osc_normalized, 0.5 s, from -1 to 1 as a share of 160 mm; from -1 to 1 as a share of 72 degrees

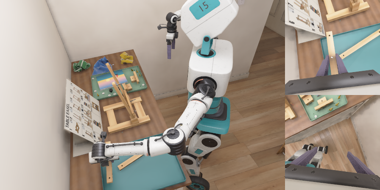R 322 -302 230, 0 0 -100, 0 -100 0, 128. L 462 567 99, 19 -30 -93, -89 -46 -4, 27. Base. Camera 57 976 1042, 28 -67 -69, -95 -31 -9

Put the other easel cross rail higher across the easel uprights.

[0.000, 0.000, 0.000, 0.000, 0.000, 0.000, -1.00, -0.335, -0.157, 0.350, 0.008, -0.096, -0.047, 0.73, 0.000, 0.000, 0.000]
